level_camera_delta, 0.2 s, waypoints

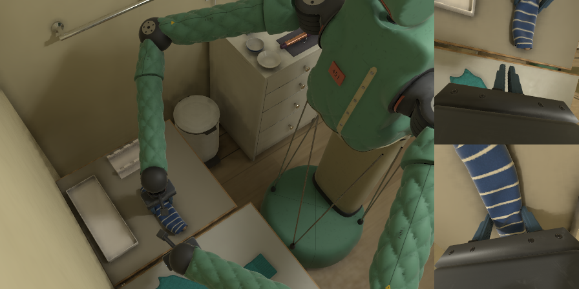R -192 1411 615, 0 100 0, -83 0 -55, 58. L -116 1344 435, -16 89 42, 83 -10 55, 7. Base. Camera 2224, 0 85 53, 100 0 0

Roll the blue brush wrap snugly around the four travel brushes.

R500500501500500501498 L500500500500500500501 B500500500
